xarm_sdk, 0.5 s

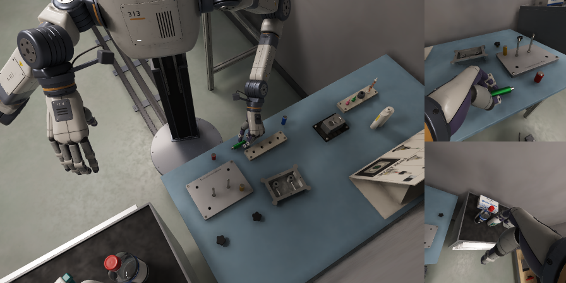R 544 -154 551, 0 0 -100, 100 0 0, 96, tips 15 -12 123, 21 106 124, 4 106 125, -13 107 122, -28 104 102. L 328 255 28, 21 -49 -85, -95 -29 -7, 5, tips 15 -33 124, 15 -62 125, 7 -45 63, -10 -43 56, -22 -42 51. Base. Camera 907 81 1156, -47 4 -88, 15 99 -4
right.set_servo_cartesian([544.1, -154.3, 550.7, -180.0, 0.0, 90.0])
right.set_gripper_position(850)
right.move_thumb(15.0, -12.0, 123.1)
right.move_index(21.1, 105.6, 124.2)
right.move_middle(4.0, 106.2, 125.3)
right.move_ring(-12.5, 106.7, 121.6)
right.move_little(-28.1, 104.4, 102.2)
left.set_servo_cartesian([327.7, 254.6, 27.9, -175.1, -31.9, -75.4])
left.set_gripper_position(47)
left.move_thumb(15.2, -32.9, 123.9)
left.move_index(15.4, -61.7, 124.8)
left.move_middle(6.7, -44.7, 62.7)
left.move_ring(-10.3, -42.9, 55.8)
left.move_little(-21.6, -41.5, 50.7)
base.move(0.0, 0.0, 0.0)

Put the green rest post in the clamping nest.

right.set_servo_cartesian([544.0, -154.4, 550.7, -180.0, 0.0, 90.0])
left.set_servo_cartesian([329.8, 253.4, 41.9, -175.1, -29.9, -76.0])
left.set_gripper_position(0)
left.move_thumb(17.2, -38.9, 121.9)
left.move_index(16.4, -54.7, 122.8)
left.move_middle(6.7, -44.5, 63.4)
left.move_ring(-10.3, -42.9, 56.8)
left.move_little(-21.1, -41.1, 51.3)
base.move(0.0, -0.1, 0.0)
